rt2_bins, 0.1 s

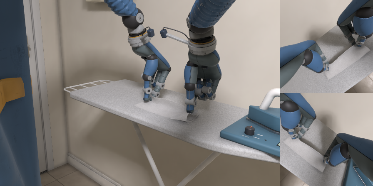R 835 91 920, -28 0 -96, 95 14 -27, 0, tips 24 63 199, 30 86 201, 11 72 101, -19 69 90. L 835 287 919, -28 -1 -96, -95 13 27, 0, tips 20 -63 199, 30 -85 200, 11 -72 101, -18 -69 90. Camera 31 -410 1246, 70 66 -29, 69 -73 1

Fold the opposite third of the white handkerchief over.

0 128 128 128 128 128 128 255 128 128 128 128 128 128 128 128 128 128 128 128 128 128 128 128 128 128 254 128 128 128 128 128 128 128 128 128 128 128 128
